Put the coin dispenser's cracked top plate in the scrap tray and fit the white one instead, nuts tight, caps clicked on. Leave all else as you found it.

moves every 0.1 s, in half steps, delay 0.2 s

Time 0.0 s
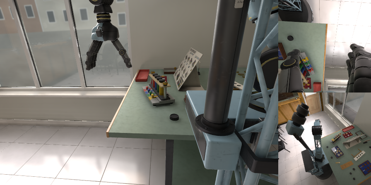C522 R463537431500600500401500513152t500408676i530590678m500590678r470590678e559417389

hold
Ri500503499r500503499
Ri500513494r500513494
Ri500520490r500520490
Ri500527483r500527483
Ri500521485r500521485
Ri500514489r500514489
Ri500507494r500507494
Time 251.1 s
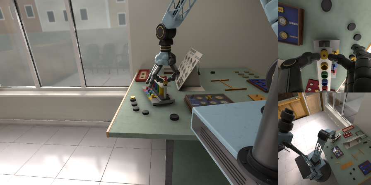C522 R535575471499600500400499507020t500476658i530595677m500520660r470602674e577425398

R501502503500554500500
R502502501500518500500
hold
hold
R500500500500500500500
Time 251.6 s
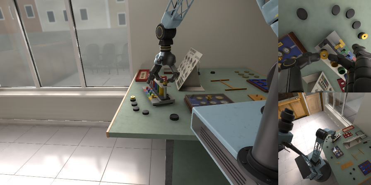C522 R535575471499600500417499555020t500476658i530595677m500520660r470602674e573425397

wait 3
R500502500500496500500t500504498m500494497r500504498
R500502500500486500500t500501500m500499500r500501500
R500502500500456500500t500499500m500501500
R500502500500422500500
R500502500500408500500t500499500m500502500
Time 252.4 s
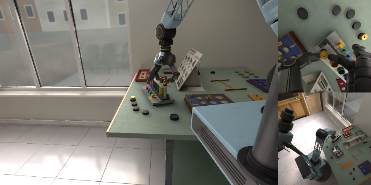C522 R535575471499600500412499548020t500476658i530595677m500520660r470603674e575425397

R500500500500406500500t500498500m500502500
R501500498500406500500t500495500i500505497m500505500r500506497
R501500498500408500500t500497500i500514492r500513492
R501500498500408500500i500517490r500517488
R501500498500406500500i500519488r500511492
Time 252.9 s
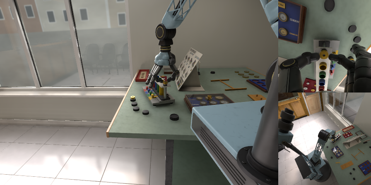C522 R535575471500600500407500464028t500472658i530597675m500524660r470603673e584426402

R503500499500406500500t500501500i500515489r500510492
R503500499500408500500t500501500i500511491r500508493
R500502500500408500500i500507494r500507494
R500502500500408500500
R502500501500408500500r500502498
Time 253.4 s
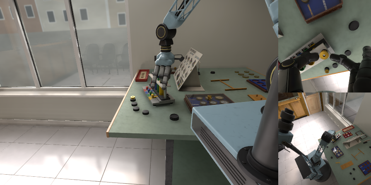C522 R535575470500600500470500405030t500472658i530622659m500526660r470621660e593428406

R503498499500414500500
R500500500500448500500r500501499
R500500500500484500500
hold
hold
